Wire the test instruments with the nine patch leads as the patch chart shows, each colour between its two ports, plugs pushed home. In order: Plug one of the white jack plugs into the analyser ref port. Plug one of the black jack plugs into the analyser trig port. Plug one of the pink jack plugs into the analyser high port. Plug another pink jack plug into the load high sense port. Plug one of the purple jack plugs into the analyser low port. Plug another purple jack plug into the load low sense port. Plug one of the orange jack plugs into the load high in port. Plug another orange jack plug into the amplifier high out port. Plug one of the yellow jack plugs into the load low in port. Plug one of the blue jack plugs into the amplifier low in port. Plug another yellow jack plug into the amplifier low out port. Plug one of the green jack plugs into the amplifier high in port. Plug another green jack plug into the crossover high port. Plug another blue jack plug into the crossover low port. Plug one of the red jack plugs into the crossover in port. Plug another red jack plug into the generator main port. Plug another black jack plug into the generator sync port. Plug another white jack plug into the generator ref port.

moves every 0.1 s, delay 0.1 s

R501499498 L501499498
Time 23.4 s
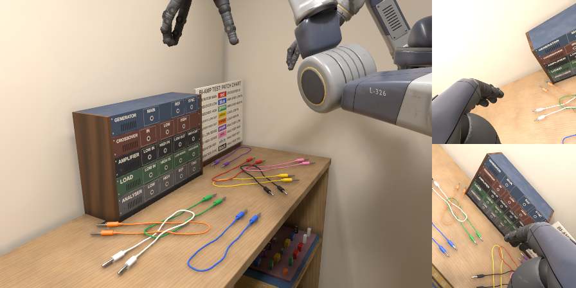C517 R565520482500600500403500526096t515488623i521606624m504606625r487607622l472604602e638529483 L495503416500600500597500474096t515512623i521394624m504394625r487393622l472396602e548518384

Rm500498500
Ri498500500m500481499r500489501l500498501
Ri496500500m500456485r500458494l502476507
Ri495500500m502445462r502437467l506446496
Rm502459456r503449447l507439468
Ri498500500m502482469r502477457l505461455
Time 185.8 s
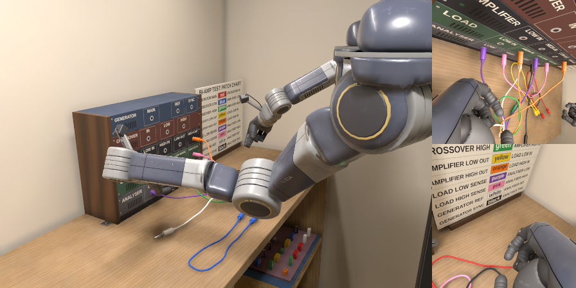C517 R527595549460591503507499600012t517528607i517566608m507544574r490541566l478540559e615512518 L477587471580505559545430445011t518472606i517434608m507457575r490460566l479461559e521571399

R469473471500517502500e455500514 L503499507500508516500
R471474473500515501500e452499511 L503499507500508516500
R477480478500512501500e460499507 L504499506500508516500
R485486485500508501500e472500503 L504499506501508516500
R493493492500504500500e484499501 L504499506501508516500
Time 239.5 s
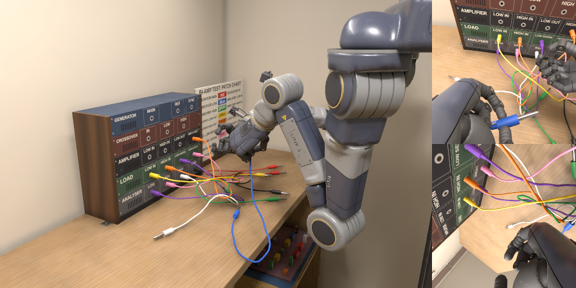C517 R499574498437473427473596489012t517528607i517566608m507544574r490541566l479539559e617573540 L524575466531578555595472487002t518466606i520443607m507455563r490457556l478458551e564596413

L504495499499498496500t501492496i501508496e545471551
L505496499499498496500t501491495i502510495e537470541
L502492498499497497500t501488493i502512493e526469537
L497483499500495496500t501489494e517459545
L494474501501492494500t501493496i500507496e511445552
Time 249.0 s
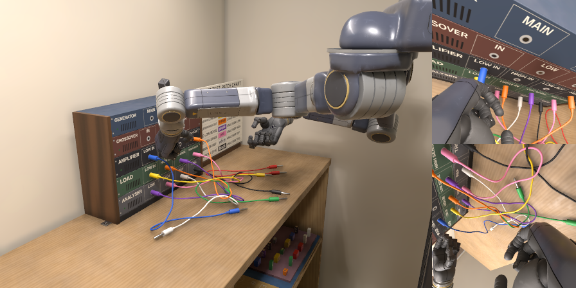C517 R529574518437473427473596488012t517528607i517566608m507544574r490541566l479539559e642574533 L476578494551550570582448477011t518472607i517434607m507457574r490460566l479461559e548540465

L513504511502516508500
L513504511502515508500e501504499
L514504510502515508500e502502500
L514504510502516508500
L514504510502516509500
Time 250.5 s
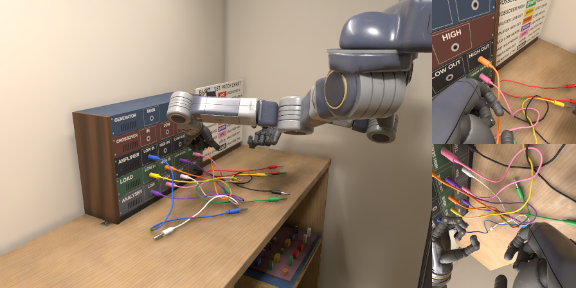C517 R529574518437473427473596488012t517528607i517566608m507544574r490541566l479539559e642574533 L500587513561577518539490409011t518472607i517434607m507457574r490460566l479461559e552550464

L515504510502515509500
L515504511502515509500
L515504510502515508500
L514503509502515508500
L512502507502512506500
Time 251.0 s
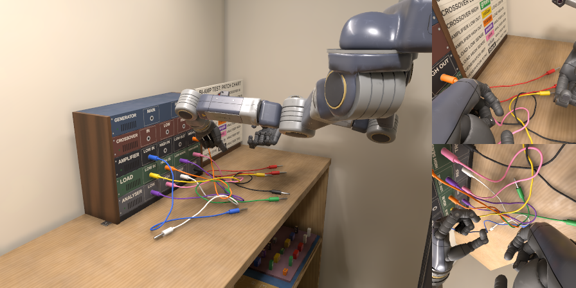C517 R529574518437473427473596488012t517528607i517566608m507544574r490541566l479539559e642574533 L508590519551586504512497401011t518472607i517434607m507457574r490460566l479461559e554551463

L508502505501508504500
L504501502501504502500
L501499499
hold
hold
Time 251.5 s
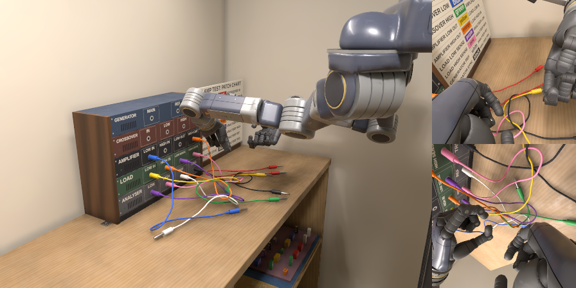C517 R529574518437473427473596488012t517528607i517566608m507544574r490541566l479539559e642574533 L512591521545589499498500400011t518472607i517434607m507457574r490460566l479461559e554552463

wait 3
L501499498
hold
hold
L500499498
hold
B500496496
B500485484
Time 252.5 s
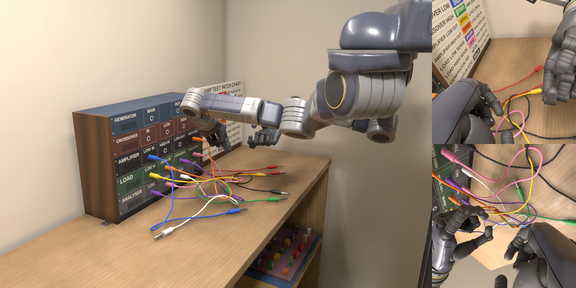C517 R529574518437473427473596488012t517528607i517566608m507544574r490541566l479539559e642574533 L512591521545589499498500400011t518472607i517434607m507457574r490460566l479461559e554552463

B500471469
L504500504499500501500 B500463459
B499462459
L503499501 B500470468
B500484483
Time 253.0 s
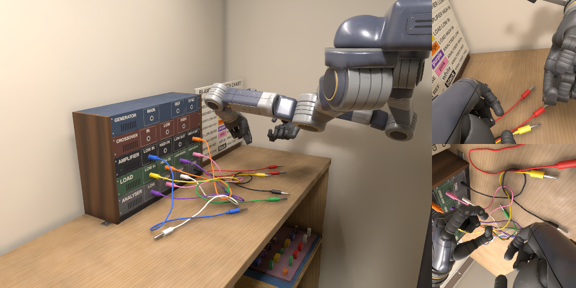C517 R551575543428473436471595492012t517528607i517566608m507544574r490541566l479539559e662574541 L534591548544590493486499401011t518472607i517434607m507457574r490460566l479461559e567552482

hold
hold
hold
hold
hold
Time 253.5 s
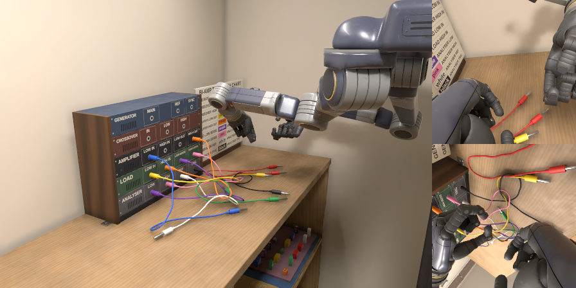C517 R552574543427474437472596493012t517528607i517566608m507544574r490541566l479539559e667574543 L535591548544589493484500401011t518472607i517434607m507457574r490460566l479461559e570552486

hold
hold
hold
hold
L499508500
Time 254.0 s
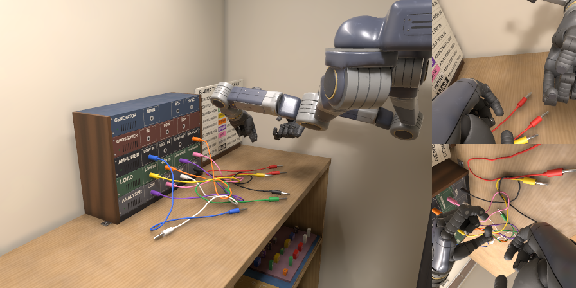C517 R553574544427473437471596493012t517528607i517566608m507544574r490541566l479539559e668574543 L537591550544590492484499401011t518472607i517434607m507457574r490460566l479461559e570552486

L498518503
L495528504
L492534505501499500500
L492535505
L493534504
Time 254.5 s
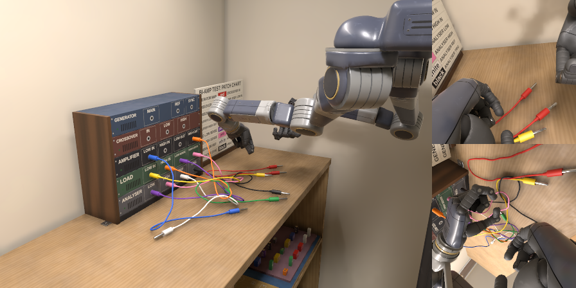C517 R553574545427473437471596492012t517528607i517566608m507544574r490541566l479539559e668574543 L534605553544589493485500401011t518472607i517434607m507457574r490460566l479461559e566555485

L495527503
L497518502
L498508501
hold
hold
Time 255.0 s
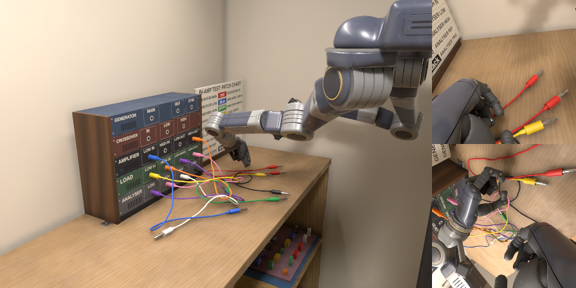C517 R553574545427473437471596492012t517528607i517566608m507544574r490541566l479539559e668574543 L532616555544590493485500401011t518472607i517434607m507457574r490460566l479461559e559558482

hold
L509506496
L518513494e518507498
L522516493
L521516494501501501500
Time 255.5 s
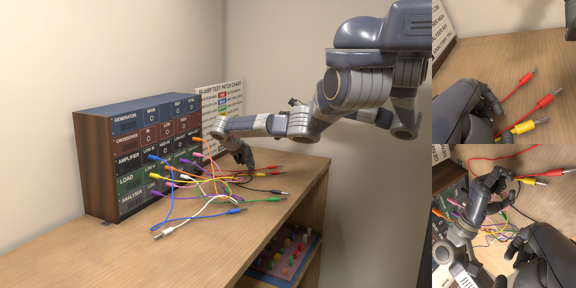C517 R553574545427473437471596492012t517528607i517566608m507544574r490541566l479539559e668575543 L537619553544590493485500401011t518472607i517434607m507457574r490460566l479461559e563560482

L513516495
L504513497500500500500
L499507495
L499501492
L499499490
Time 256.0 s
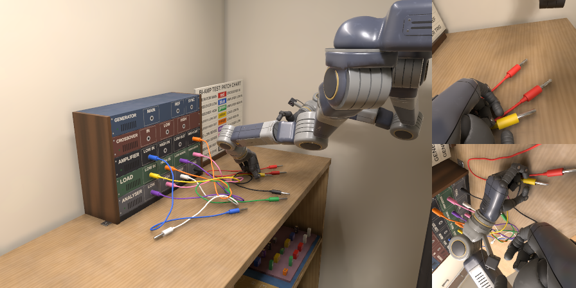C517 R553574545427473437471596492012t517528607i517566608m507544574r490541566l479539559e667575543 L541626551543590493484500401011t518472607i517434607m507457574r490460566l479461559e567564480

L499500490
L500503494
L501505499
L500504500
hold
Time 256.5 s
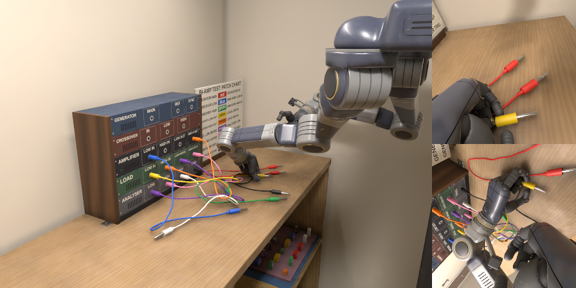C517 R553574544427473437471596493012t517528607i517566608m507544574r490541566l479539559e668575543 L541627549543590494484501401011t518472607i518435607m507457574r490460566l479461559e569566479

Li500499501
Lt499496500i500503501
Li500504501
Lt499496500i500504501
Lt500497500i501505500
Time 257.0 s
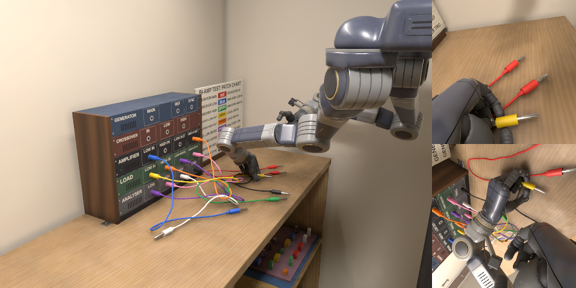C517 R553574545427473437471596492012t517528607i517566608m507544574r490541566l479539559e667575543 L541627549543590494484501401007t517469607i518437608m507457574r490460566l479461559e568566479

Li501505500
Lt500498500i501505500
Lt500499499i500503499
Lt501492495i502510494m500500497r500500498l500500498
Lt502485491i503516490r500500497l501500497
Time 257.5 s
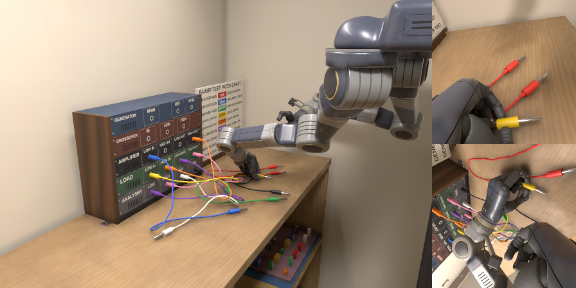C517 R553574545427473437471596492012t517528607i517566608m507544574r490541566l479539559e667575543 L541627549543590494484501401003t518467607i518440608m507457574r490460566l479461559e568566479

Lt502483491i503517490m500500497
Lm500500497r500500497l501499497
Lm500500497r500500497
Lm500500497l500500498
Lt502483490m500500497r500500497l500500498
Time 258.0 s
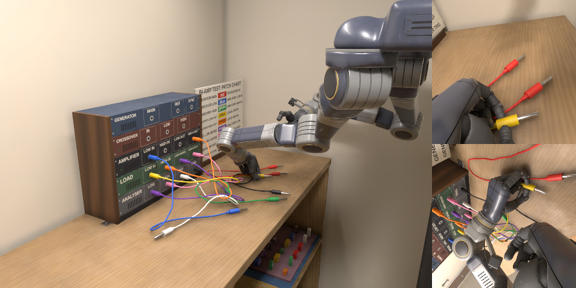C517 R553574545427473437471596492012t517528607i517566608m507544574r490541566l479539559e668575543 L541628549543590494484501401001t518465606i519443607m507457569r490460562l479460555e568566479

hold
L500499498i503516491m500500497r500499497l500499498
L499489498
L498477498500499500500
L497469498499495498500t501487493i503513494m500499498r499499498l500499498
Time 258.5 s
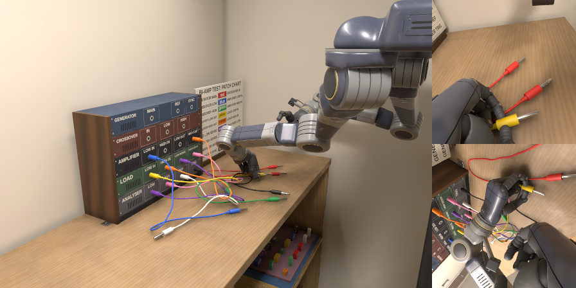C517 R553574545427473437471596492012t517528607i517566608m507544574r490541566l479539559e668575543 L540626549543590493484500401000t518465606i519443607m507457565r491459558l479460553e569565479

L496467495498491495500t500492495i502509496m500499498e508489506
L497472493497488493500t500492496i502508496e510490505
L498478492497486492500m500499499r500498499e511494503
L499482491497486492500i501508496e512496502
L499482491497485492500
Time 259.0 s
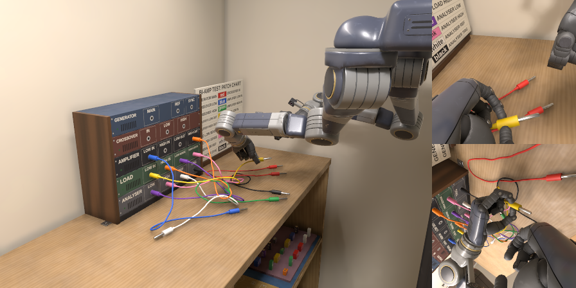C517 R553574545427473437471596492012t517528607i517566608m507544574r490541566l479539559e667574543 L539610546553585500506497400002t518466606i519443608m507455563r490457556l478459551e575562481

L499482491496485492500
L499483491496485492500
L499483491497485492500
L499483491497485492500
L499483491496485492500
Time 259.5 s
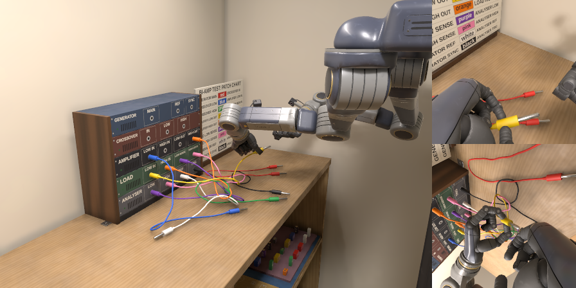C517 R553574545427473437471596492012t517528607i517566608m507544574r490541566l479539559e667575543 L539600542564576513533487407002t518466607i518443608m507455563r490457555l478459551e582559482

L499483491496486492500
L499482491497486493500e511487503
L499482491497485493500
L500483491496485492500
L500483491497485492500
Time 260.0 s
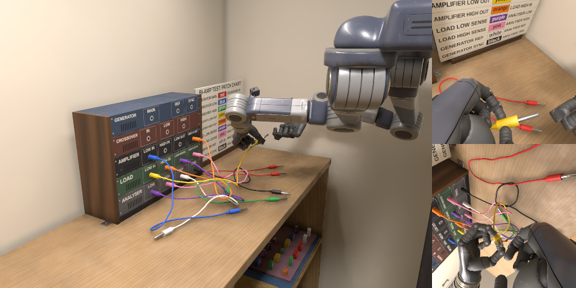C517 R553574545427473437471596492012t517528607i517566608m507544574r490541566l479539559e667574543 L538590539569567527556475421002t518466607i518443608m507455563r490457555l478459551e590553482

L499483490497485492500
L498484490496485492500
L495487491497485492500
L490493492497486493500
L486497492496486493500
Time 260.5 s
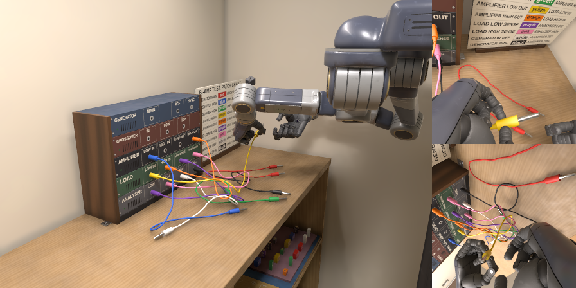C517 R553574545427473437471596492012t517528607i517566608m507544574r490541566l479539559e667574543 L536582535568559544571460442002t518466607i518443608m507455563r490457555l478459551e595547483

L483500491496485492500e496490505
L483501491497485492500e495490505
L483501492497485492500e496493504
L483501492496485493500e494493504
L484501491497485493500
